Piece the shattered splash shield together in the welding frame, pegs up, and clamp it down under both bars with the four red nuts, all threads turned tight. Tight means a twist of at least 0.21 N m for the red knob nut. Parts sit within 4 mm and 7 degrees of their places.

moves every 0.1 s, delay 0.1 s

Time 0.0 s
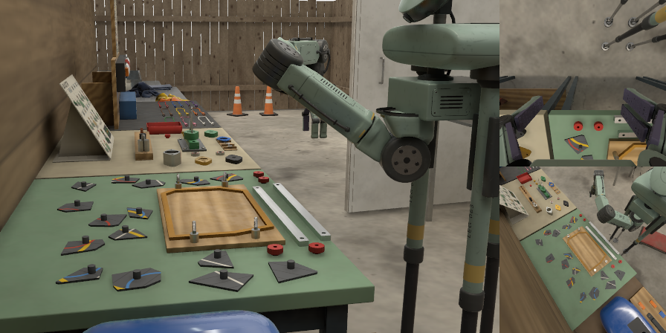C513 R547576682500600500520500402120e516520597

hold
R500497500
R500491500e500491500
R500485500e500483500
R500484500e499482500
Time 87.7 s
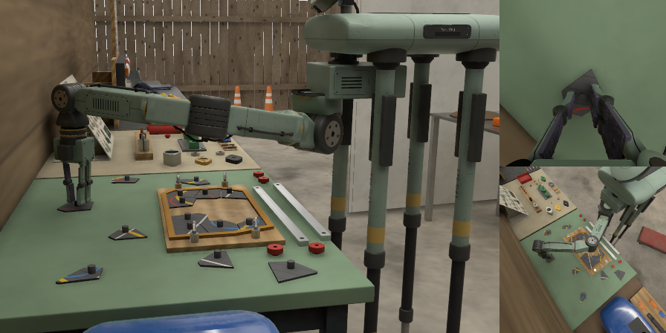C513 R392601600499600500595500468025e477547569

hold
hold
hold
R500500500500500499475
hold
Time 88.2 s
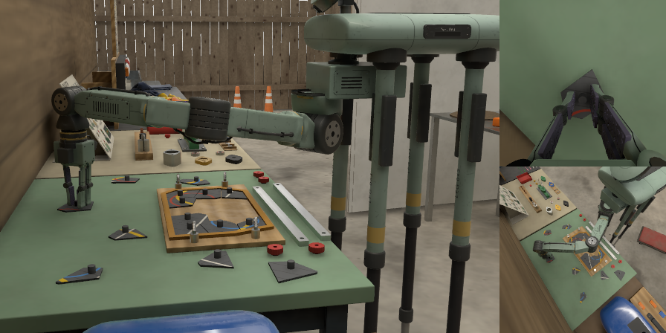C513 R392603600500600500595500468025e477548568

hold
hold
hold
hold
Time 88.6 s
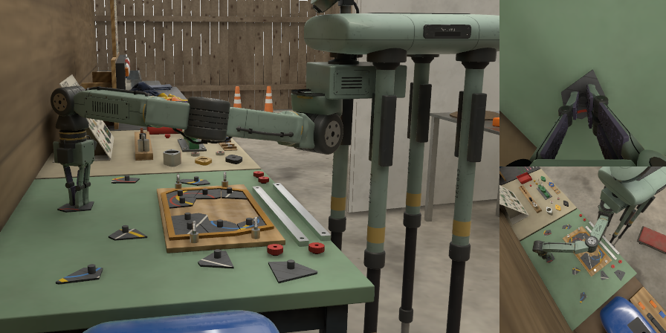C513 R392603600500600500595500468012e477548569

hold
hold
R500495500
R500487500e501490502
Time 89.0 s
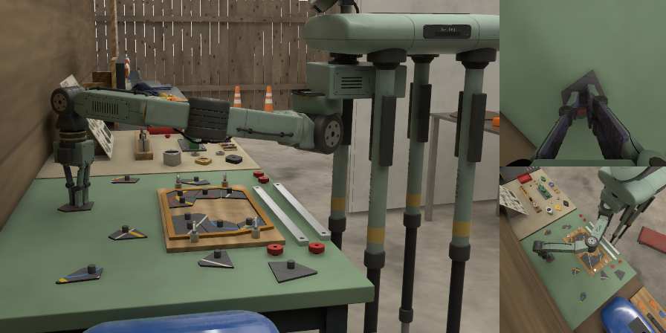C513 R392603600500600500595500468012e477548569

R502479499500502500500
R506473498500507500500
R513477496500517500500
R522488494500528500500e517495484
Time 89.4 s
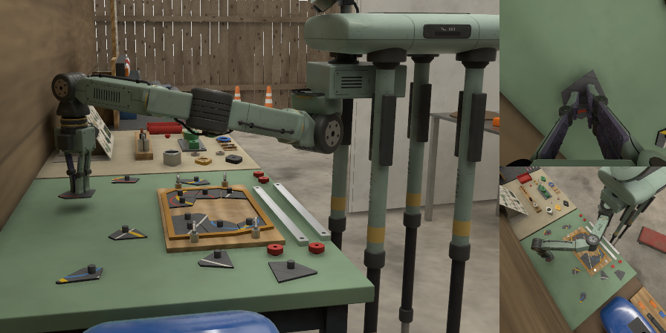C513 R394593599500600500592500460011e478543569

R528496492500536500500e523499478
R533499491500542499500e526503476
R534500491501543499500e526505477
R535501490500544499500e527505478
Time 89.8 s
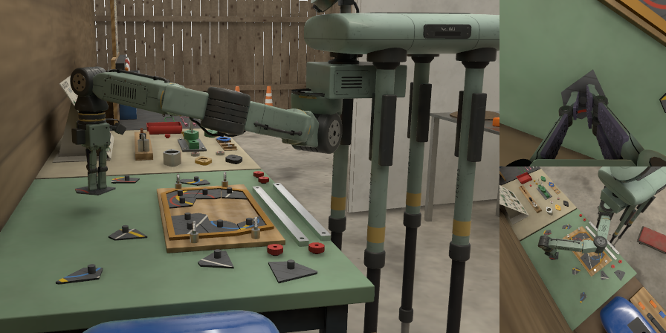C513 R407591596499600500557500418011e487542560

R535500490500545499500e527505480
R535500491500545499500e527508481
R534501491500544499500e526510483
R534501490500543499500e527510484
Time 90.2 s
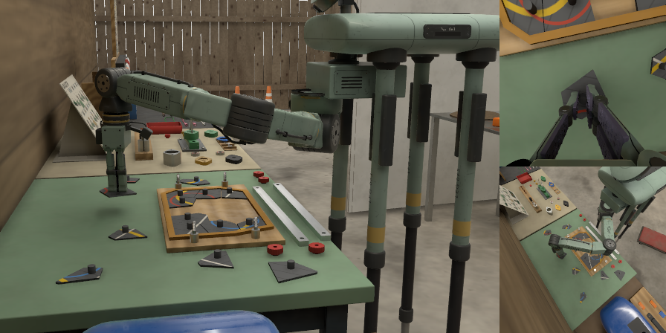C513 R422591592499600500492500400011e500545551

R534500490500543499500e531499486
R534500491500543499500e532494488
R535500491500544499500e531503488
R534500491500544499500e531502490
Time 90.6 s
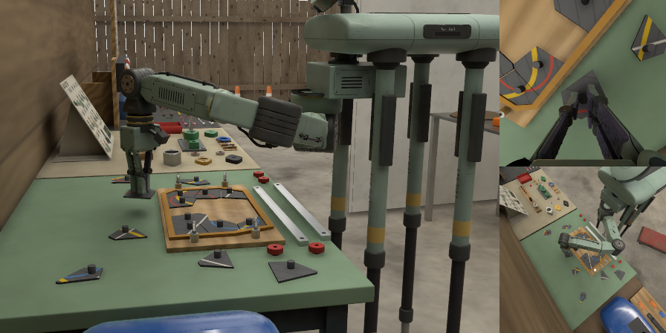C513 R437591588499600500433499426011e513546544

R534500490500544499500e534496492
R535499490500545499500e534499493
R533500491500542499500e535496495
R531501491500540499500e533499496
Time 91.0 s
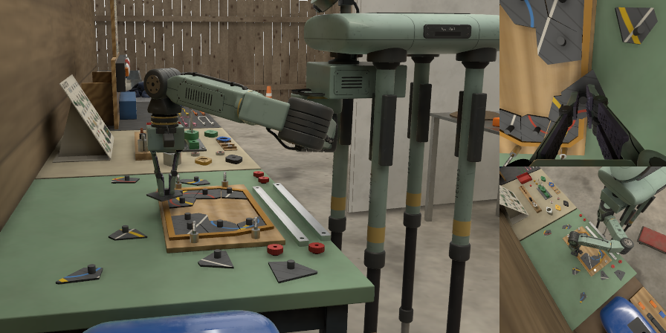C513 R452591583499600500401499483011e528546540

R526501493500533499500e526506496
R516503496501522499500e515509497
R508506498500512499500e507508498
R503509499e501507499
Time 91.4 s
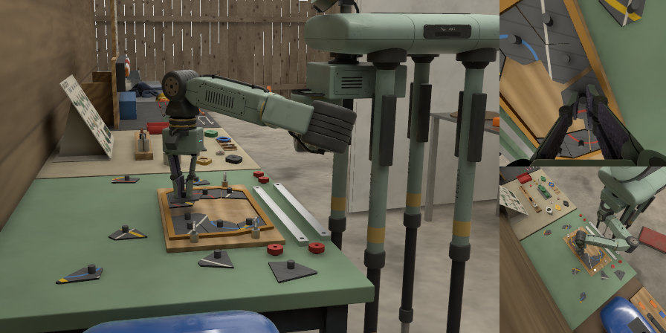C513 R462592581500600500403500525011e540548539

R501508500500501500500e501505499
hold
hold
hold
R499503499
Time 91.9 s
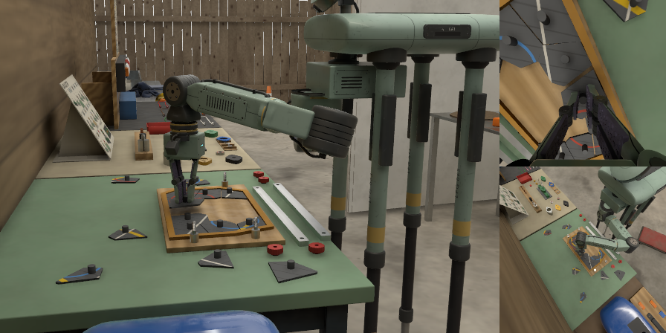C513 R462594581500600500404500527011e540550538

R499506499
R499508499
R500509500
R500509500
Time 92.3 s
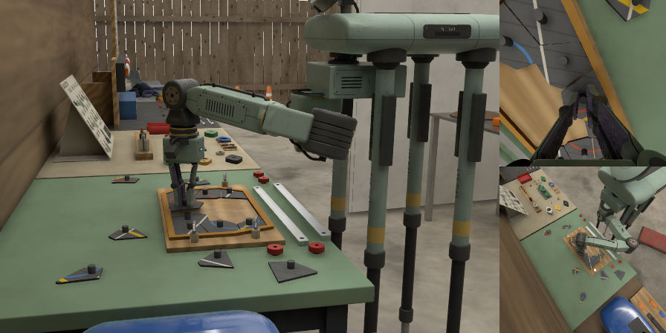C513 R462597580500600500404500527011e540551538

R500506499
R500503499
hold
R499501500
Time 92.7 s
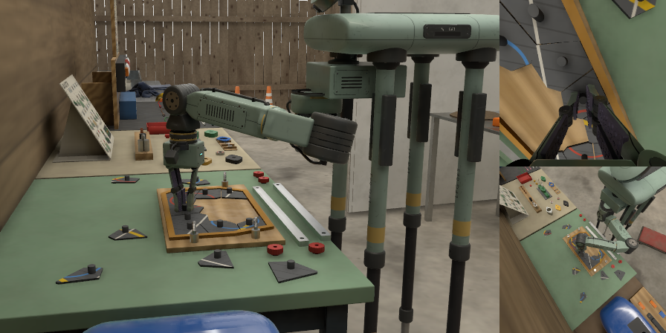C513 R462600580500600500404500527011e540553538

R499501499
hold
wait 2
R500500500500499500515
R500500500500499500514
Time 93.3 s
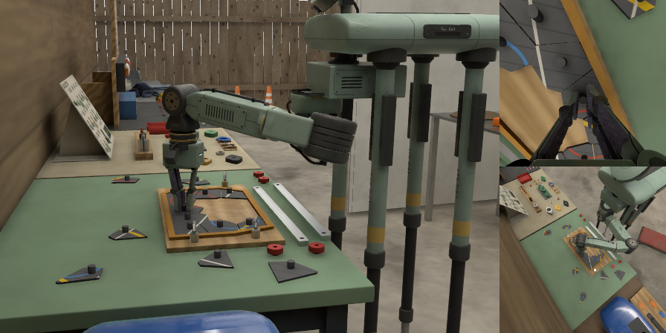C513 R462600580500600500404500527011e540553538

R500500500500500500500
hold
hold
hold
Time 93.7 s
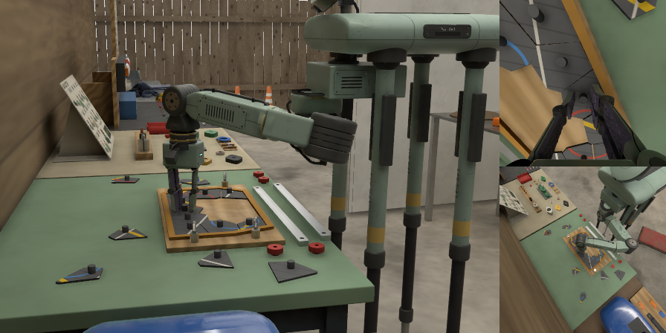C513 R462600580500600500404500527026e540553538

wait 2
R500492500
R500484501
R498482503e496488502
R495483508500501500500e491486503
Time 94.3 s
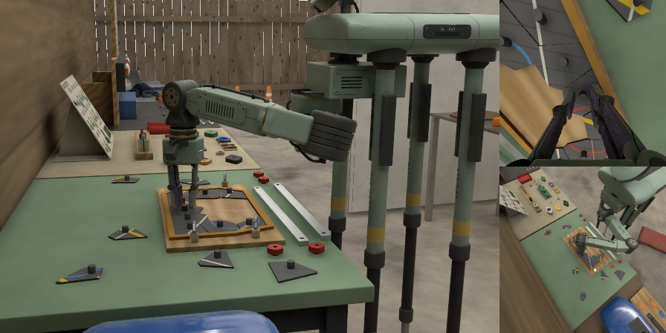C513 R462596580500600500404500527026e540551538

R488490521500502500500e479490503
R481497533500502500500e465490506
R475500543500503500500e455490509
R473500548500504500500e449491513
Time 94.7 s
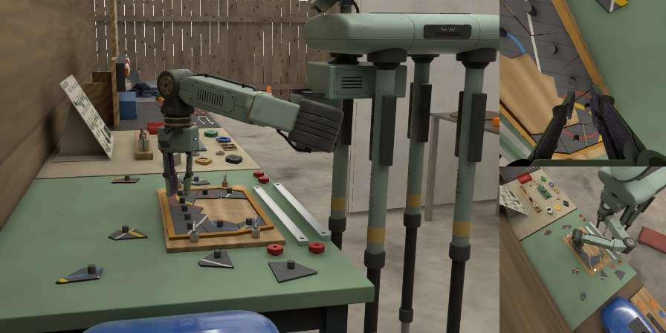C513 R457592589500600500404500529026e531546540

R471500552500504500500e445491518
R471500552500504500500e446492522
R472500551501504501500e450494525
R471500551501503501500e451494529
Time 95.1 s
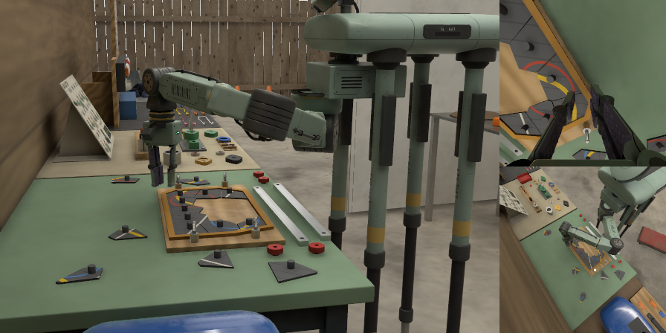C513 R444592611501600499406501535026e507542548

R470500552500503501500e451495534
R471500551500504501500e455496536
R471500552501504501500e457499539
R471500550501504501500e461499541
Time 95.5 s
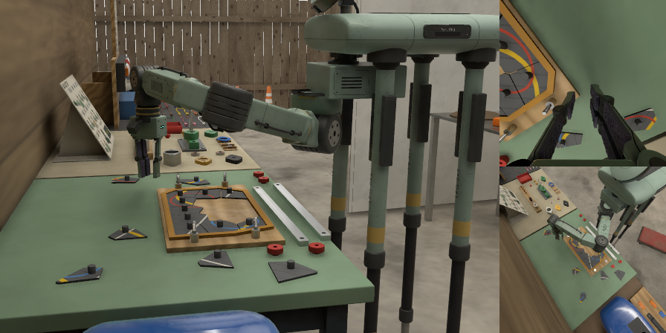C513 R431592634500600500408501540026e486540562

R471500550500504501500e464499544
R471500550500504501500e467500546
R474500546500503501500e473500544
R478501537500502501500e480502537
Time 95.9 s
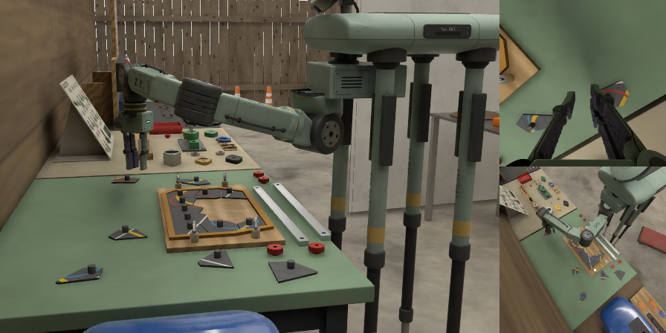C513 R419592656501600500411501545026e469539582

R485500524501502501500e488503523
R493500511
R497500503
hold
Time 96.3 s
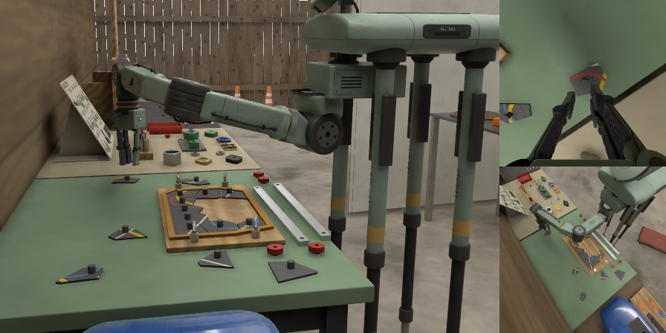C513 R412592668500600500412500547026e463540594

hold
hold
R498506495
R496514492
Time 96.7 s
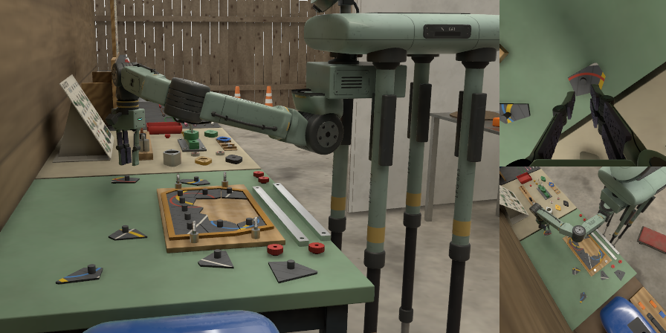C513 R412592668500600500412500547026e463540594

R495519491
R495520492
R497517495e500505497
R499514498
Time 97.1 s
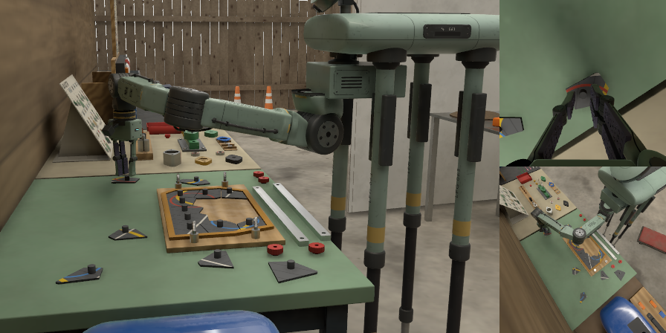C513 R410600664500600500412500547026e463545591

R500507500
hold
hold
R500500500500500500490
R500500500500500500474
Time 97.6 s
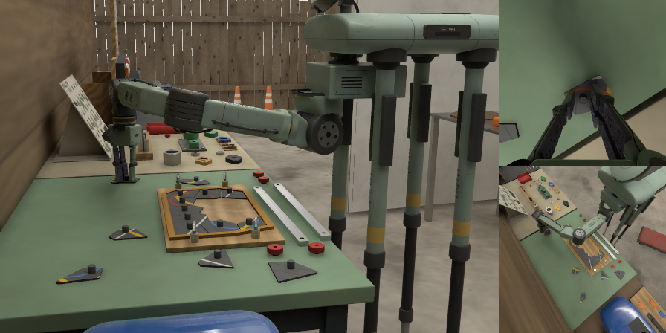C513 R410603664500600500412500547026e463545591

hold
hold
hold
hold
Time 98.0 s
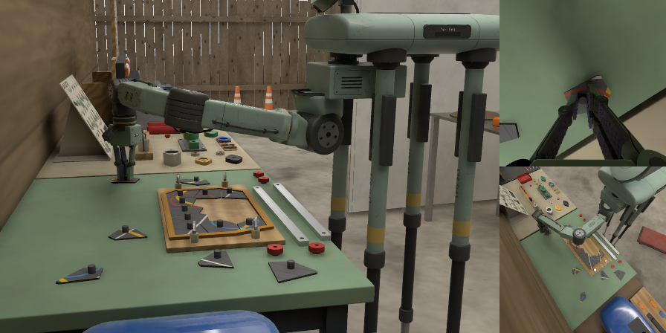C513 R410603664500600500412500547012e463545591

hold
hold
R500499500
R500491500
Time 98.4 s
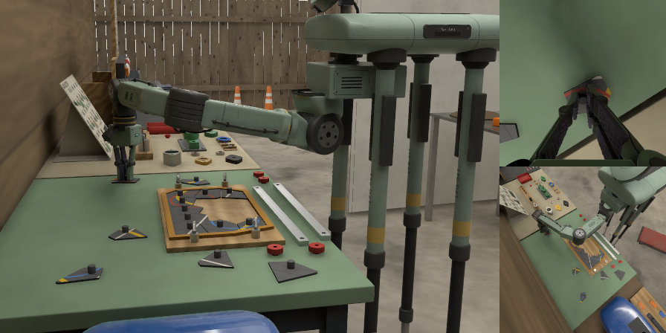C513 R410603664500600500412500547012e463545591

R501480499
R505470495500496500500
R512465488500490500500e511479490
R524469476500481500500e521476475
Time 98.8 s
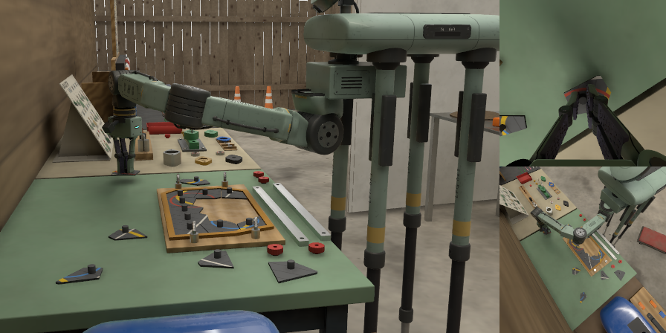C513 R411595663500600500411500545012e464542590

R536479465500473499500e529481463
R543489457500467499500e537485455
R546497454500464499500e543487454
R547501453500463498500e546495454
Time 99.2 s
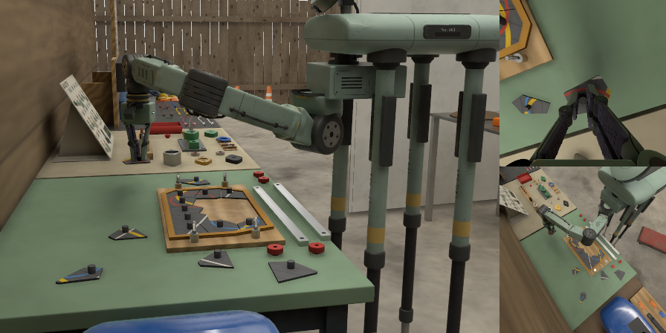C513 R425585649499600500400499509012e476533575

R547501453500464498500e546507456
R547500454500464499500
R547500454500463499500
R548500453500463498500e567493470
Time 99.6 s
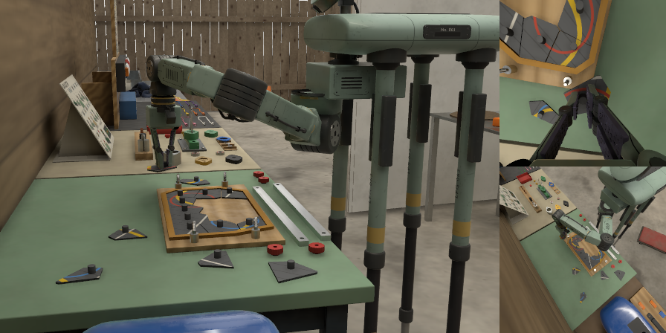C513 R445585629499600500410499456012e498533555

R548501453500464498500e571494476
R545501456500465499500e571498482
R540502460500468499500e567500489
R529510472500477499500
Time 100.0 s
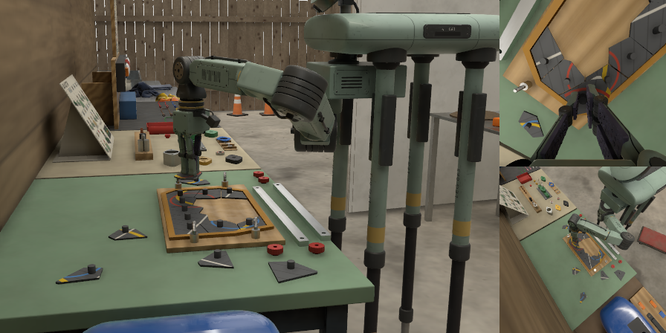C513 R466585609499600500446499416012e529532544

R517519483500487499500
R507522492500494499500
R502519497
R500511500
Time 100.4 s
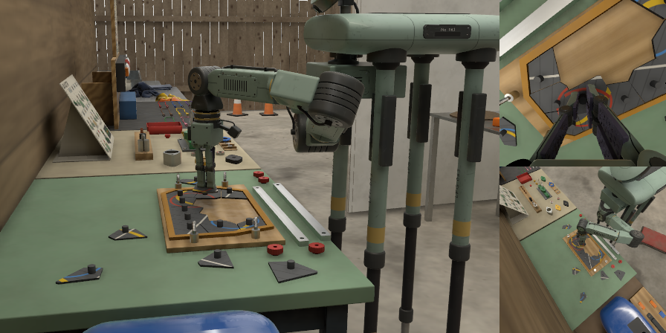C513 R474592600500600500468500405012e544535542

hold
R500500500
hold
hold
R500503500
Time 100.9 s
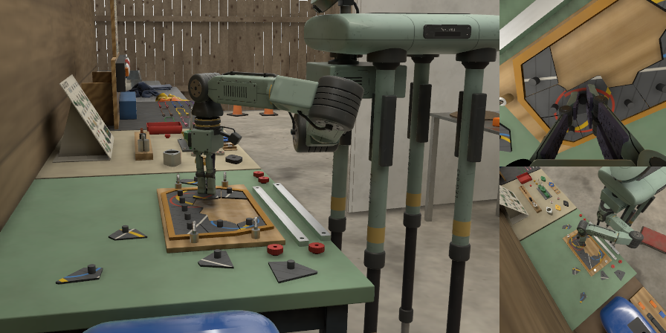C513 R474595600500600500468500405012e543536542

R500506500
R500508500500501500500
R501509500
R500508500e500499500
